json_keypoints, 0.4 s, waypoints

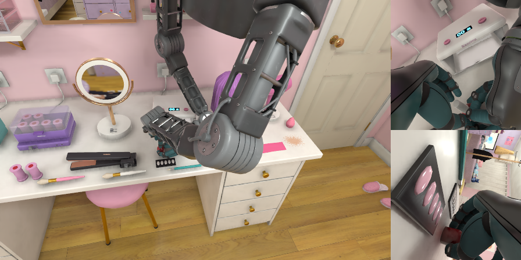R 195 -68 23, 70 -56 -44, 63 78 1, 25, tips 15 25 124, 23 64 125, 6 66 125, -10 43 56. L 203 -70 73, -1 0 -100, 25 97 0, 31, tips 15 -25 124, 24 -71 125, 6 -71 125, -10 -42 62. Base. Camera 438 561 730, -40 -63 -66, -86 51 4
{"right": {"points": [111.3, -0.5, 76.5, 180.8, -85.3, 23.0, 209.2, -50.4, 23.3], "thumb": [14.7, 25.3, 124.4], "index": [23.3, 64.4, 124.8], "middle": [6.0, 66.3, 125.0], "ring": [-9.9, 42.6, 56.1]}, "left": {"points": [203.8, -70.5, 193.3, 209.3, -45.7, 73.3, 196.5, -95.0, 73.3], "thumb": [14.9, -25.2, 124.1], "index": [23.5, -71.3, 125.0], "middle": [5.7, -70.8, 124.8], "ring": [-10.2, -41.5, 61.8]}, "base": [0.0, 0.0, 0.000]}

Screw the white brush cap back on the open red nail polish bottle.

{"right": {"points": [110.6, -0.3, 77.5, 184.4, -79.5, 23.5, 203.4, -56.0, 23.6], "thumb": [16.8, 38.3, 121.4], "index": [22.4, 57.9, 122.9], "middle": [6.6, 60.2, 122.9], "ring": [-9.9, 42.2, 56.4]}, "left": {"points": [202.6, -69.9, 192.9, 192.0, -47.9, 72.9, 212.9, -92.5, 73.0], "thumb": [15.0, -24.8, 124.1], "index": [23.3, -69.7, 125.4], "middle": [5.8, -69.8, 124.8], "ring": [-10.2, -40.8, 65.0]}, "base": [0.2, -0.2, 0.000]}
